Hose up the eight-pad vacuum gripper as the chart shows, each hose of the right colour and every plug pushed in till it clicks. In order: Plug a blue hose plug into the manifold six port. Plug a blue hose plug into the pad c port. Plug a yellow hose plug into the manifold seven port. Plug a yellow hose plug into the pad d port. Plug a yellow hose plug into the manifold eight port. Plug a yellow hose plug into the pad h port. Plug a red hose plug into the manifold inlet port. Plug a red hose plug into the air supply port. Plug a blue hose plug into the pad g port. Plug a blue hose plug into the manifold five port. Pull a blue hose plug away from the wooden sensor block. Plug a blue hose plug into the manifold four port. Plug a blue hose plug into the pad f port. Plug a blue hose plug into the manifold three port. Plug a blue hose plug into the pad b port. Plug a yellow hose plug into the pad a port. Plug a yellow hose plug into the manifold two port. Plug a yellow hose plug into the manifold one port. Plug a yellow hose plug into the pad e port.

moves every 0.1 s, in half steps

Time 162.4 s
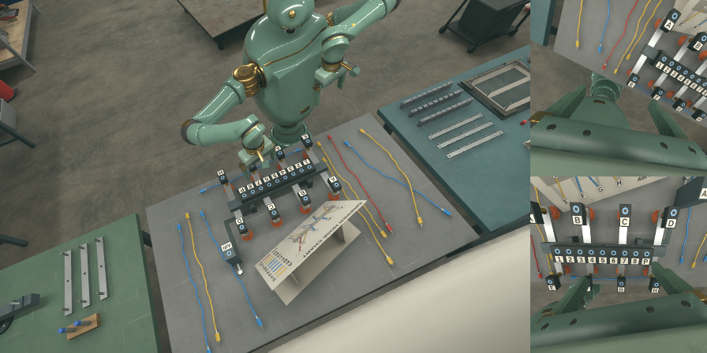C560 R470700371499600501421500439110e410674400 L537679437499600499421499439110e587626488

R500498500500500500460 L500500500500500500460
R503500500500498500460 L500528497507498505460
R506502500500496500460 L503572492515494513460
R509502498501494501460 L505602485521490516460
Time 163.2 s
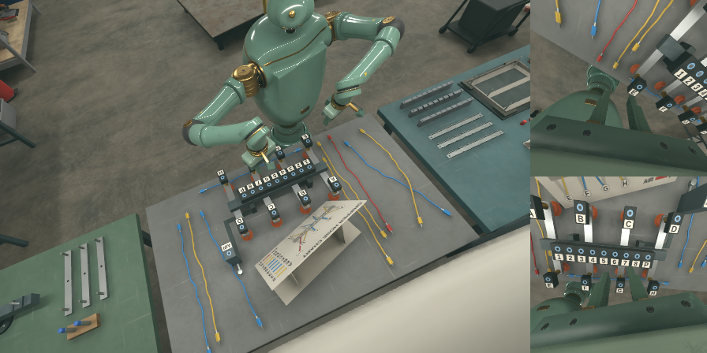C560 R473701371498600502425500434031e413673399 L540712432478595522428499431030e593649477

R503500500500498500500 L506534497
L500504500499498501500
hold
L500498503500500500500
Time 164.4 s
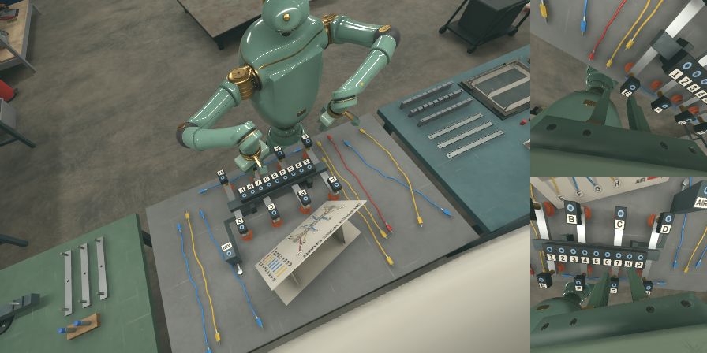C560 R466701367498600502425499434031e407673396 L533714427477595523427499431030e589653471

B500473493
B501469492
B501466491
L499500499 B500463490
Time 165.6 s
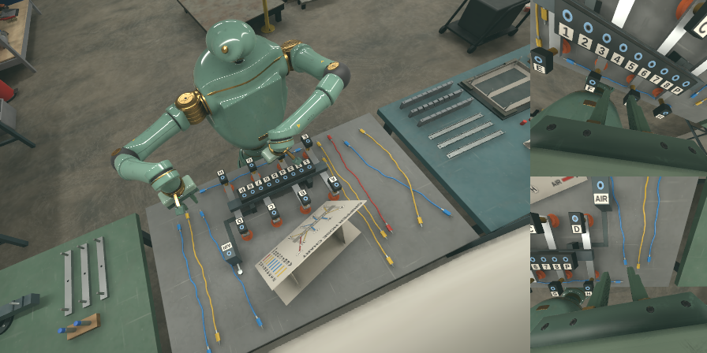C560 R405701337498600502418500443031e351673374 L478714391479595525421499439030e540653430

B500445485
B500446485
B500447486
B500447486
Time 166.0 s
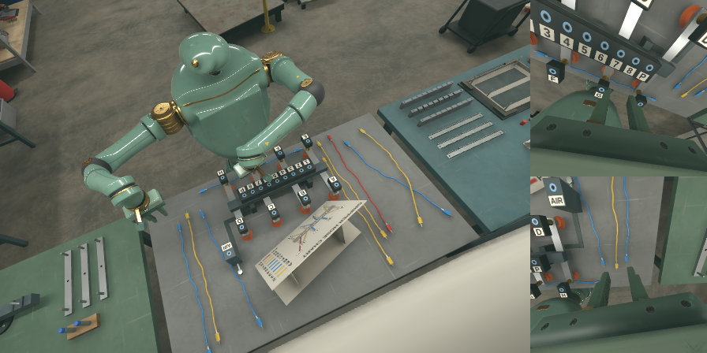C560 R382701328498600502416500446031e326673366 L457714379480595526418499442030e518653413

B500449487
B501450487
B501452487
B500454488
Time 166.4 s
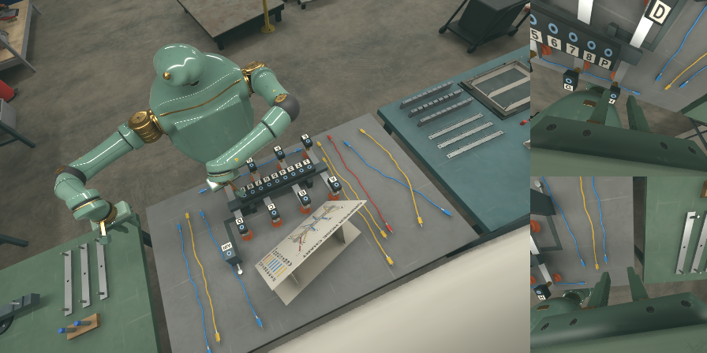C560 R354701319498600502414500450031e304673359 L432714365481595527416499446030e496653399

B500457489
B500461489
B500464490
B500468491
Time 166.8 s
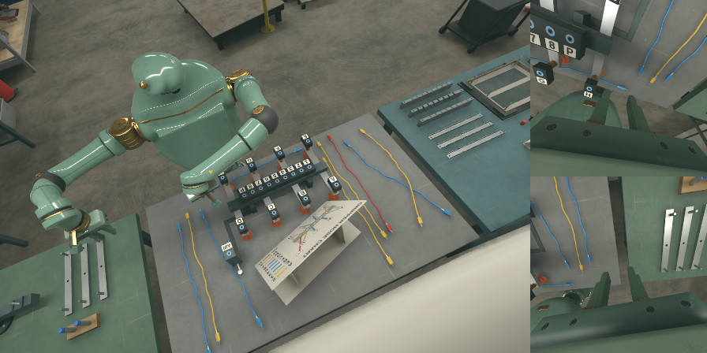C560 R337701314498600502412500452031e285673355 L416714358482595527414499449030e479653389

B500471493
B500475494
B500480495
B500485496
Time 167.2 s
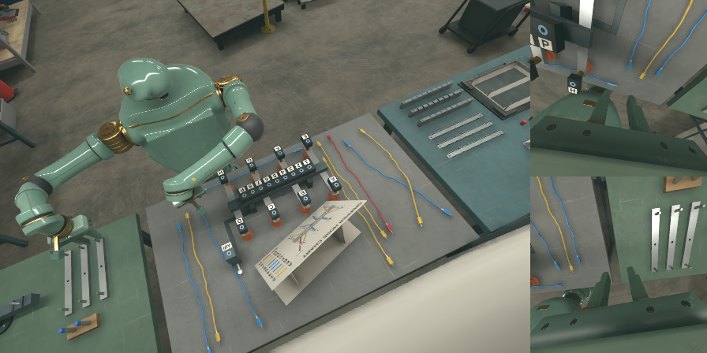C560 R324701310499600502411500454031e273673353 L404714353483595528413499450030e468653383

B500489497
B500493498
hold
hold
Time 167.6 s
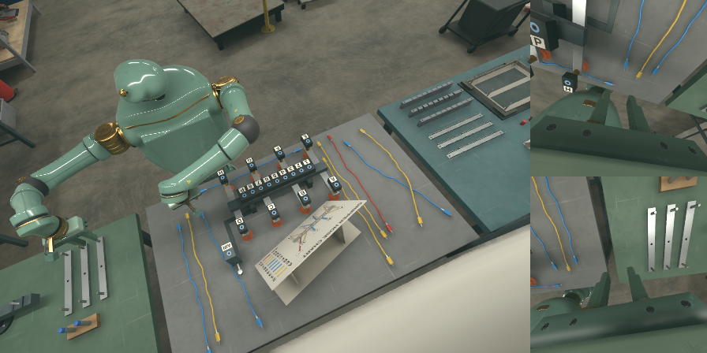C560 R321701309498600502411500454031e269673352 L400714352483595528413499451030e464653381

hold
L503540497507498505500
R501500501 L502580493515494511500
L505594487521494514500e504602480
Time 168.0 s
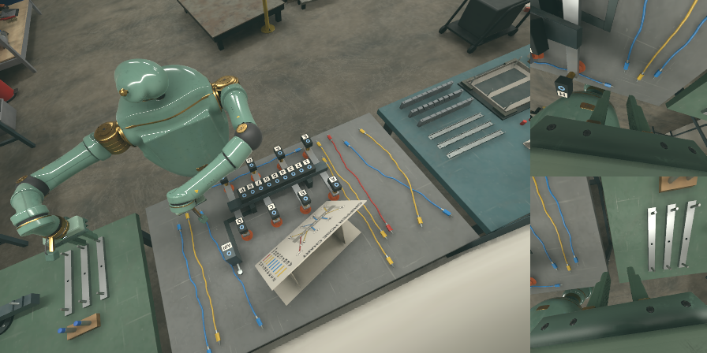C560 R321701310498600502411500454031e270673352 L401723351479592533414498449030e465660379

R504500502 L508584482522494515500e501612486
R503500506500498500500e497492503 L507568478525496515500e483608491
R503500506e498488504 L503552473526496517500e465596491
L498544472526498517500e441584492
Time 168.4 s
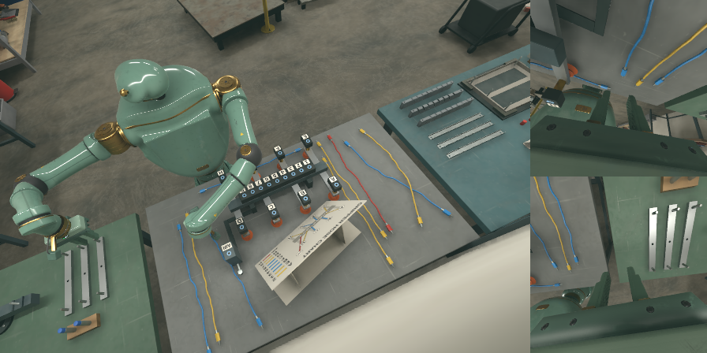C560 R322701310498600502411499454031e269672352 L402739345466579550416498445030e461683376

R503498503 L497542473525500515500e421582497
L492548488518500511500e430572504
L490554507508500506500e460558510
L490540512501500501500e487538509
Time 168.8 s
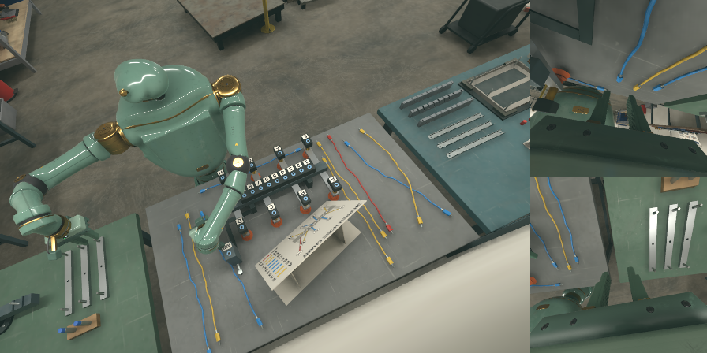C560 R322701310498600502411500453031e269671352 L401750344460570559416498445030e448698377

R501498501e500492500 L494526511
Re497492500 L497512506
hold
hold
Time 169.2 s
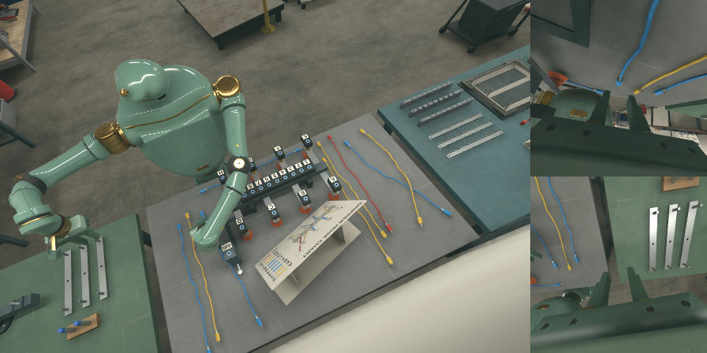C560 R322701310498600502411500453031e269670353 L400752345460571559416498445030e448701377

hold
hold
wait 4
L485522519
L471546537
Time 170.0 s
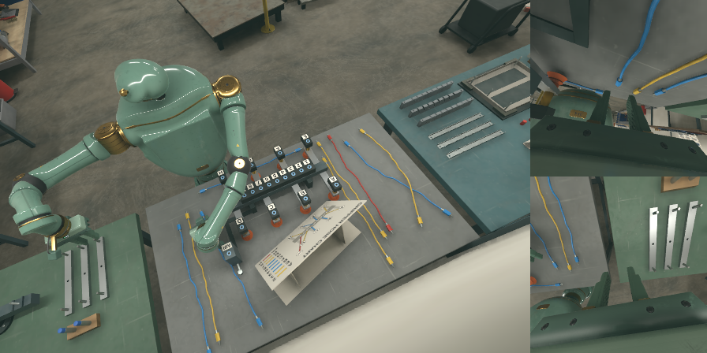C560 R322701310498600502411500453031e269670353 L399754346460571559416498445030e449703378

L465554548
L467552547
L474542537
L486530523
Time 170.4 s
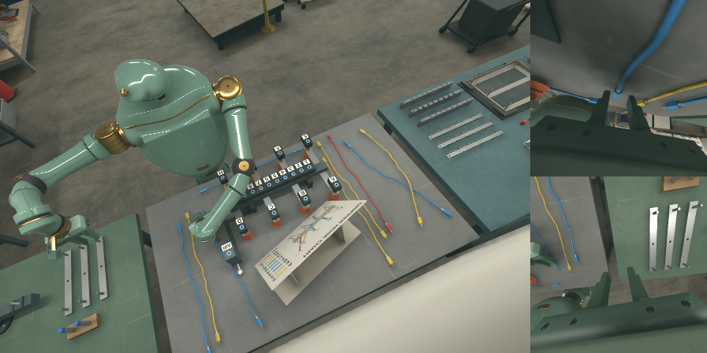C560 R322701310498600502411500453031e269670353 L392765355460571559416498445030e450711382

L494518514
L497512508
L498506504501500499500
L500506503501500499470
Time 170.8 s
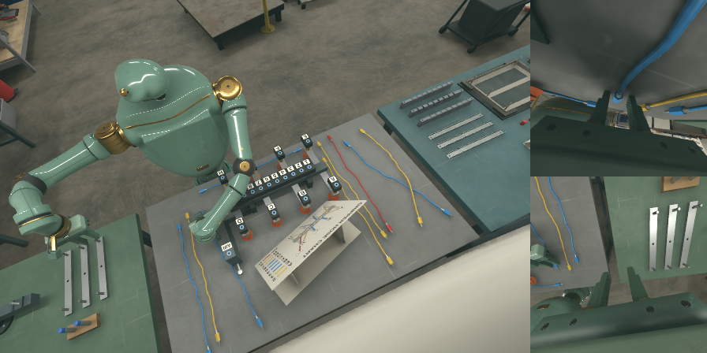C560 R322701310498600502411500453031e269670353 L391767357460570559416499445030e450713383

hold
hold
hold
hold
hold
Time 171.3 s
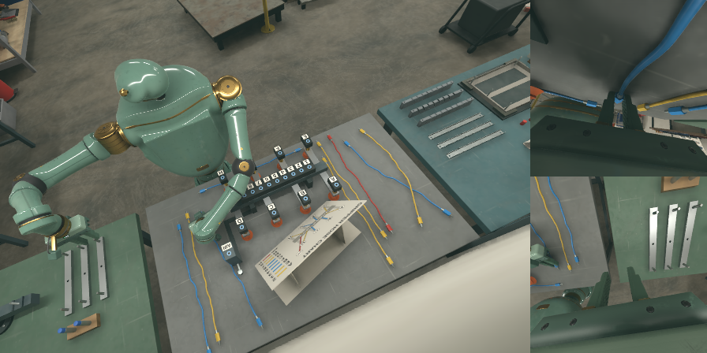C560 R322701310498600502411500453031e269670353 L391767356460570559416498445015e450713383

R505506487504484502500 L502488509497502497500
R507516472506470503500 L502470514493502495500
R508518468506466503500e519496477 L504466516489502494500
R508516468504466504500e521490478 L506476519488504492500
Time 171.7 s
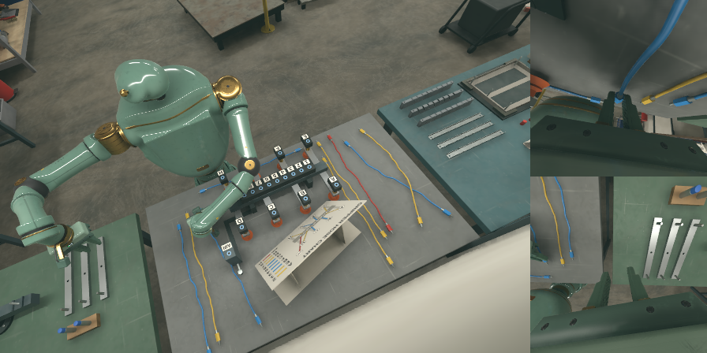C560 R323704306496600506421500439031e273670349 L392763359463575556416499446015e456711383

R506514468504466504500e524492478 L506484519488504492500
R504512466504466504500e524494478 L505488517488504492500
R507512466503466506500e525492477 L502490520486504491500
R510512466503466506500 L503492521486502491500
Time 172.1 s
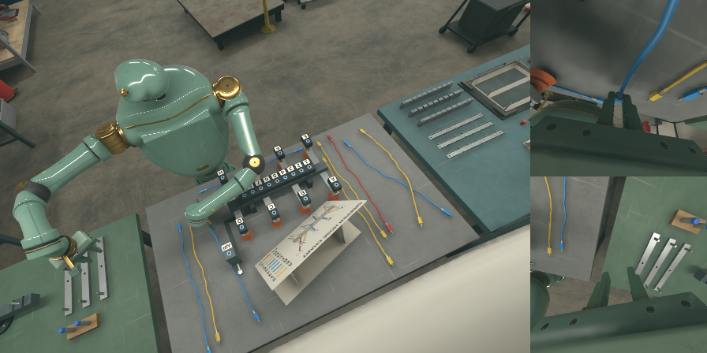C560 R325707298490599508442500419031e278669344 L392760364471583547414499449015e461709384

R509512465501466504500 L505492520488502492500
R506514465501466504500e528502477 L505490520486504494500
R504516466503466506500e529504479 L503490521486504494500
R506514468501466507500e529510479 L506492522488502492500
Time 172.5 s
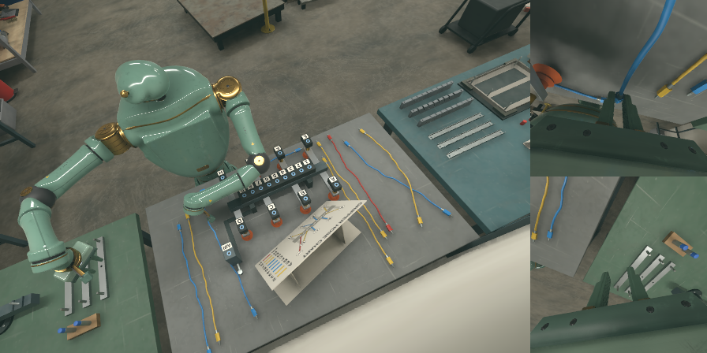C560 R327710290484599507465501406031e285669339 L394758368476589539413498451015e466708384

R507514466500466506500e526512481 L506492519486504491500
R504514466500466506500 L505494517488504492500
R503510470500472506500 L502492514489502494500
R502506479500482503500 L502494511493502495500
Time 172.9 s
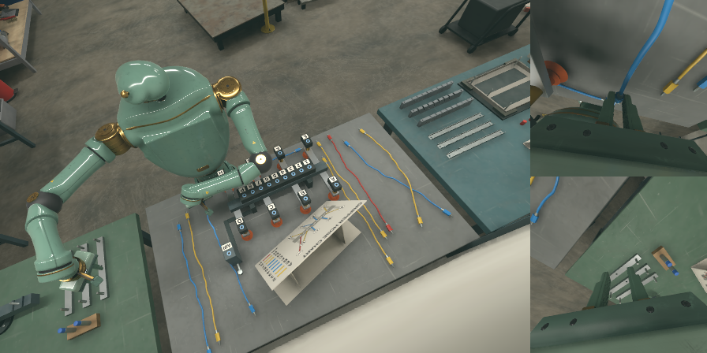C560 R327713283479598504487501401031e290672335 L394757371482593531412498453015e468706384

R500502492499490501500 L501496507496502498500
L500498503499500499500
hold
hold
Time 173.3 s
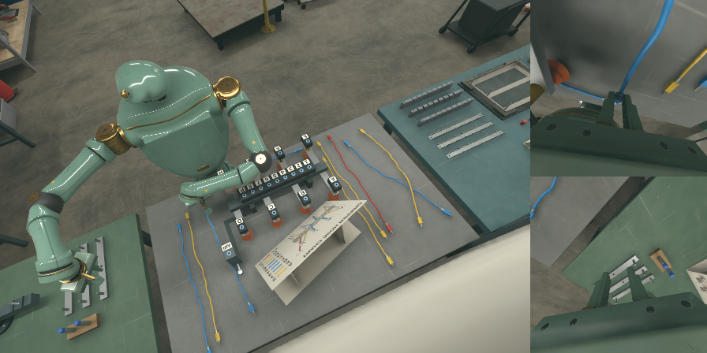C560 R327713283479598502490500401031e291672335 L394756372483594530412499453015e468705384

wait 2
L499500501 B500500501
L497500500500502500500 B500500503
L494500500 B500500506
L492498500499504501500 B500500508
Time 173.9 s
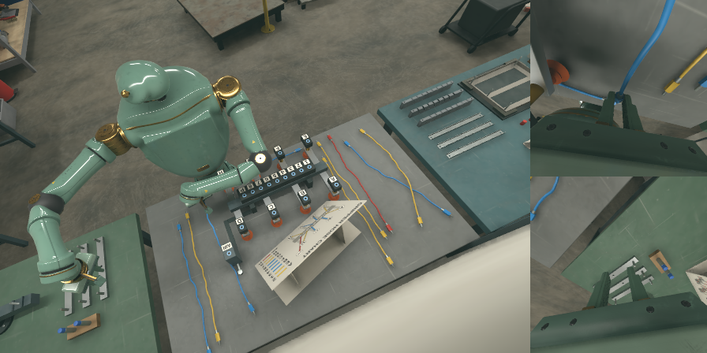C560 R329713282479598502491500400031e292673334 L394757372483594530412499453015e468705384

L489498500499504501500 B500500510
L487500498500506500500 B500500513
L485500498500506500500 B500500515
L485498498499506499500 B501500517
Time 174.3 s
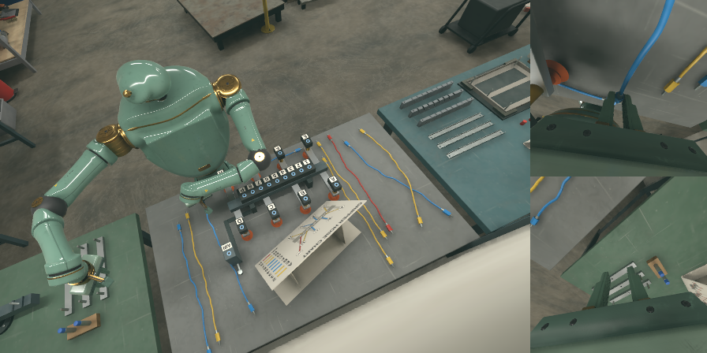C560 R336713280479598501495500400031e296673331 L394757372483594530412499453015e467705386

L482498498499508499500 B501500518
L480500496500508500500 B500500519
L479498498500508500500 B500499521
L477498499499508501500 B500499522
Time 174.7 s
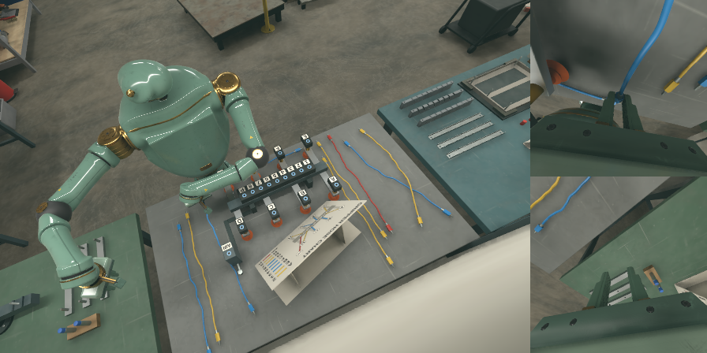C560 R344713278479598500500500400031e303673326 L394756372483594530411499454015e465704389

L478500496499508501500e473504497 B500500523
L479500498500510500500e470504497 B500500523
L477498499500510500500 B501500524
L476500498500508500500 B501500524
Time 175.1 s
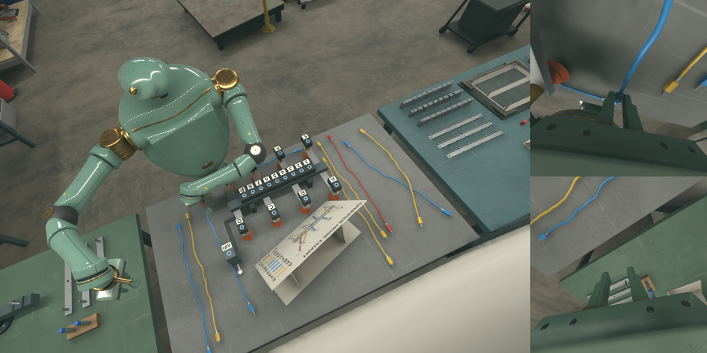C560 R356713276479598499507500400031e311672321 L394756372483594530411499454015e463705393

L476500495500508500500 B500500523
L478498496499510501500 B500500523
L477498499497510500500 B500500522
L479498498499508499500 B500500521
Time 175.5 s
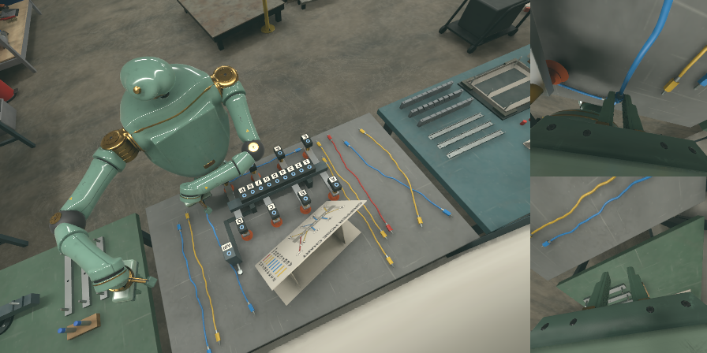C560 R369713275479598497515500401031e320672316 L394757372483594530411498454015e461704397

R500500500 L482500498500508500500 B501500520
L482500498500506500500 B501500518
L485500498500506500500 B500500516
L486498499500506500500 B500500515
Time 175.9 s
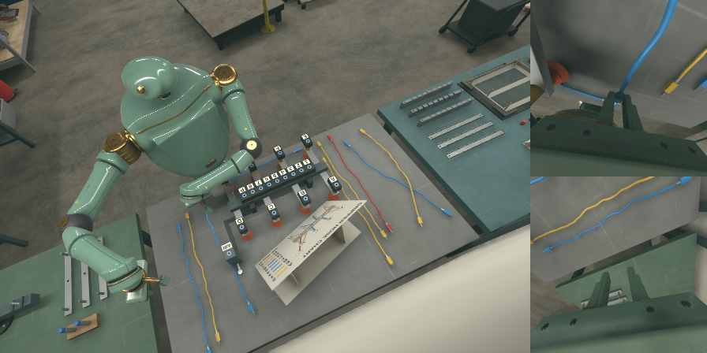C560 R378714274479598496520500402031e327672313 L394757371483594530411499453015e459704399

L486498499500506500500 B500500513
L489500500 B500500511
L492500500500502500500 B500500509
L494498500 B500500506
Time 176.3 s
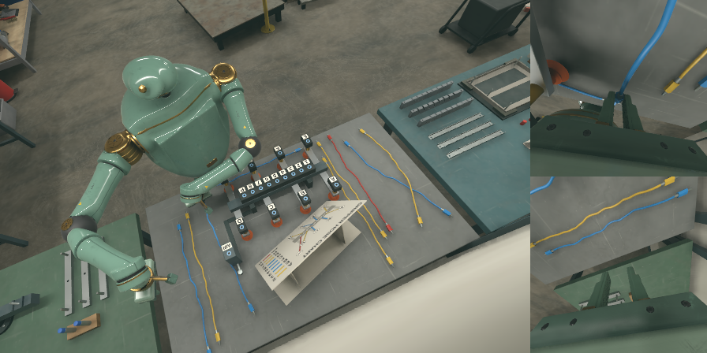C560 R383714274479598495523500403031e331672311 L394757372483594530412499453015e457704401

L496498501500502500500 B500500504
hold
hold
R501500499500498500500
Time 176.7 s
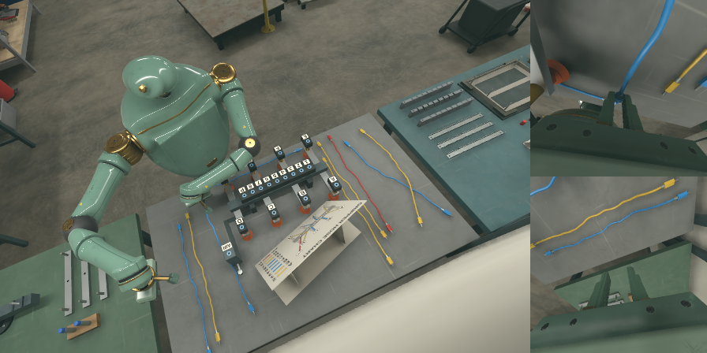C560 R384714274479598495524500403031e332672311 L394756372483594530412499453015e457703401

R506502489499484501500
R511506479497470506500
R514508474497464508500
R514506471495464507500
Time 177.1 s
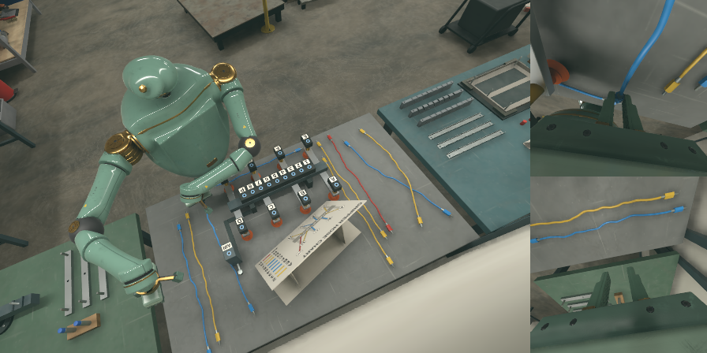C560 R386715270477597490541500409031e336674311 L394757372483594530412499453015e457703401

R513508472496464504500
R513510472496464504500
R511510471494464505500
R513508472494464505500
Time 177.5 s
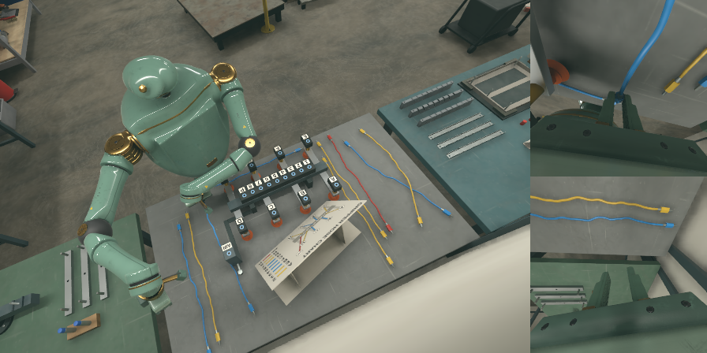C560 R388717263478595480567500425031e340679310 L394756372483594530412499453015e457703401

R515508475494464505500
R517508477494464505500
R517508477493464504500
R518508475491464502500
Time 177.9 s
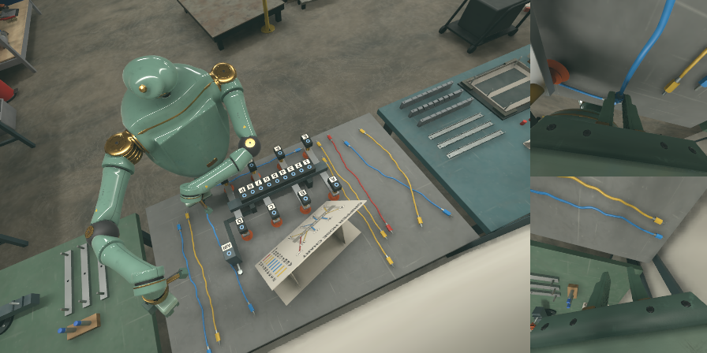C560 R392719257481594470584500446031e343683310 L394756372483594530412499453015e457703401

R518510478491464502500
R519510480493464504500
R522510483491464502500
R526510484491464502500
